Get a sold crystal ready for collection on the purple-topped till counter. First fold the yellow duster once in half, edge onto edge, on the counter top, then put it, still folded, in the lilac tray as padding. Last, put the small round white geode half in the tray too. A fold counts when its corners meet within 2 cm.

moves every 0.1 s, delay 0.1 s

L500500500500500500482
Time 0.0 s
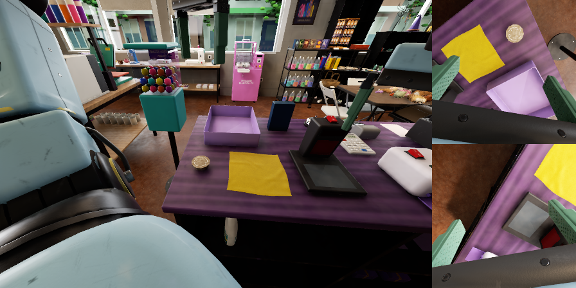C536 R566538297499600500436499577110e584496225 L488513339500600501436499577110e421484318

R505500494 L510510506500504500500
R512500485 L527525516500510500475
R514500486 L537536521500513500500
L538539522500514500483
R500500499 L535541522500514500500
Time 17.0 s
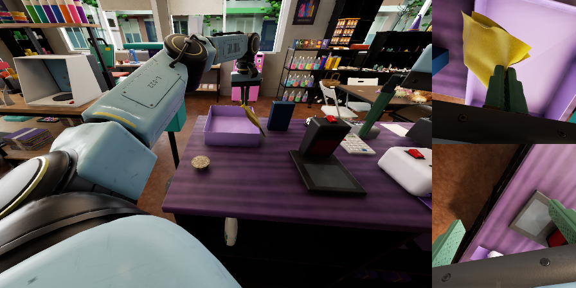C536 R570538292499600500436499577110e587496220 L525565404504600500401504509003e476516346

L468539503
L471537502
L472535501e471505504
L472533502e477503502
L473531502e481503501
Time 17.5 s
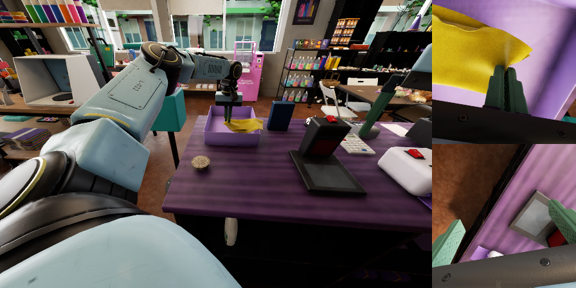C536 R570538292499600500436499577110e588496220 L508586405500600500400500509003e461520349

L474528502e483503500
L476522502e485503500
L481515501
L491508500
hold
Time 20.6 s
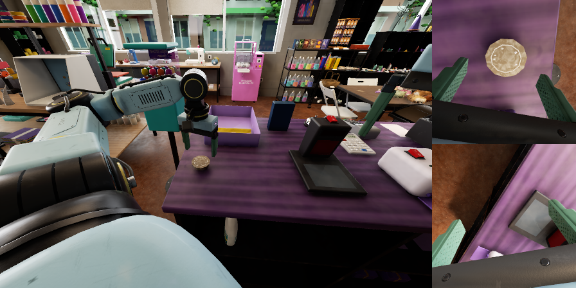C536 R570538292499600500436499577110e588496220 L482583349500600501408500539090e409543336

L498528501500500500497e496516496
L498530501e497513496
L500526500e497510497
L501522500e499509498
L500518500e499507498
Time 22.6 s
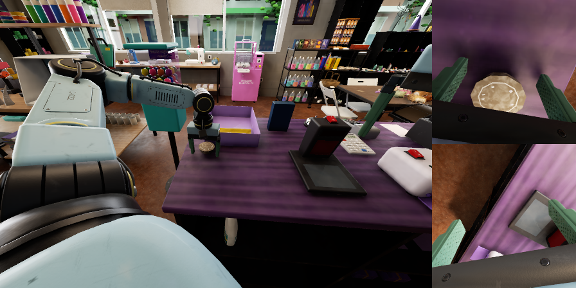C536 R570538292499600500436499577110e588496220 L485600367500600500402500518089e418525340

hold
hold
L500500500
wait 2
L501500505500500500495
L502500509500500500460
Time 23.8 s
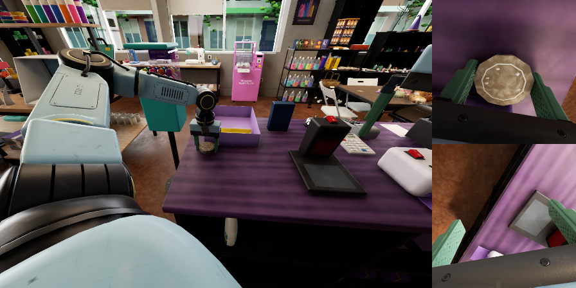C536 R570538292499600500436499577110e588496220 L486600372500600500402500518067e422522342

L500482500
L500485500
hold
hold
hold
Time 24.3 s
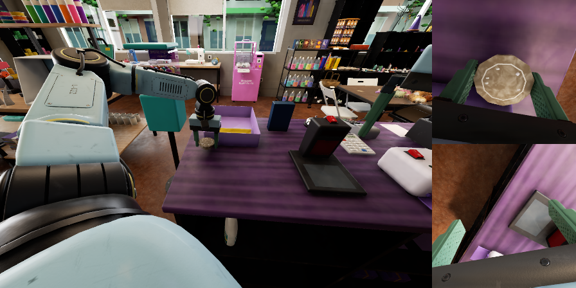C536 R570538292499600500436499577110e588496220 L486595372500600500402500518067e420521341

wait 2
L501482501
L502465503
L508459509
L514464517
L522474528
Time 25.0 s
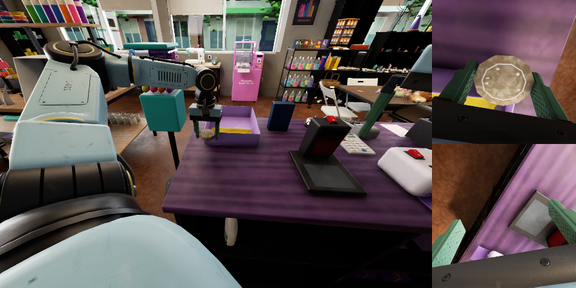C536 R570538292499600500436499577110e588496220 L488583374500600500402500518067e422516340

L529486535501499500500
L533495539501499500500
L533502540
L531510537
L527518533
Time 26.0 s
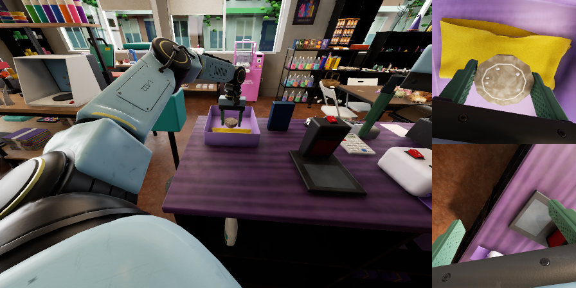C536 R570538292499600500436499577110e588496220 L514590404500600499402500518067e466519348

L500519502e516499497
L499509502e510498498
L499503501e503499499
hold
hold
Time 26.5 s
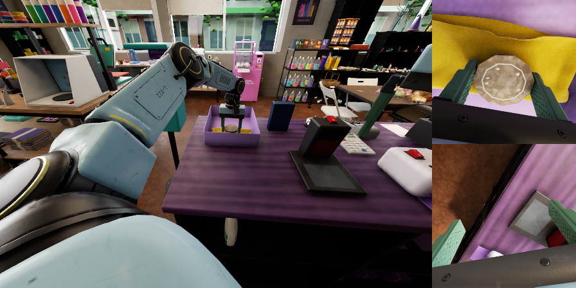C536 R570538292499600500436499577110e588496220 L515598405500600500402500518067e473520347

L500499500500500500515
hold
hold
hold
L500498500500500500503
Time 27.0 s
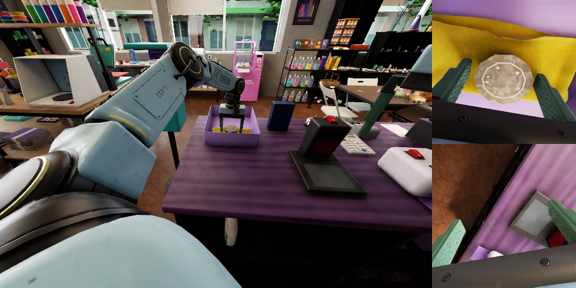C536 R570538292499600500436499577110e588496220 L515598405500600500402500518082e473520348

L500487499e495496500
L500474499500500500503e492491499
L499464496e488485498
L497459492e484480497
L493460483e477474494
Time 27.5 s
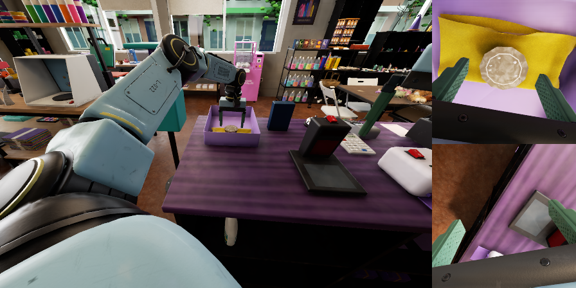C536 R570538292499600500436499577110e588496220 L515588404500600500402500518088e469516347

L489462475
L487464469
L486466466499500500503
L485470465
L485473465
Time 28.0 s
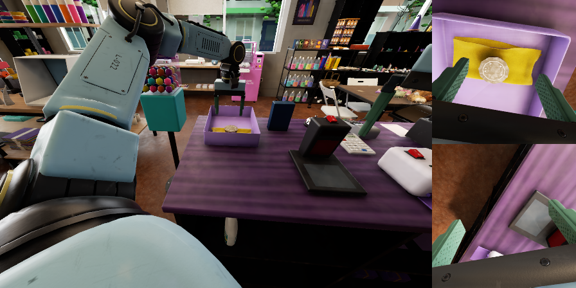C536 R570538292499600500436499577110e588496220 L509567391501600500402501518089e453501342

L485478464
L486483467
L492490480
L497497493
hold
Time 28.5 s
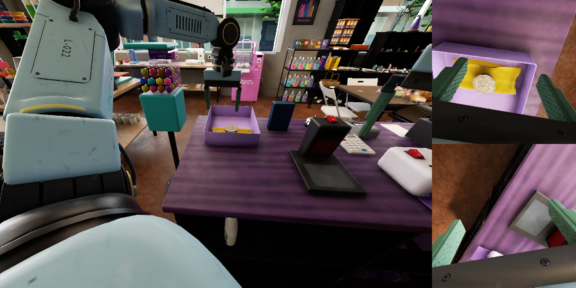C536 R570538292499600500436499577110e588496221 L501555375501600501402500518091e438494335

hold
hold
hold
hold
hold
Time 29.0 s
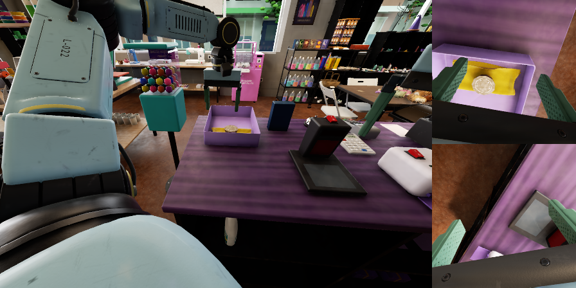C536 R570538292499600500436499577110e588496220 L501556374500600500402500518091e437494335

hold
hold
hold
hold
hold
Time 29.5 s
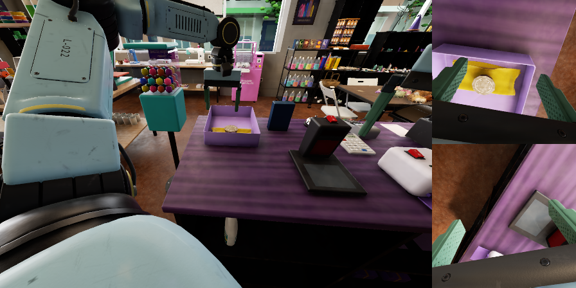C536 R570538292499600500436499577110e588496220 L501556374500600500402500518091e437494335

done
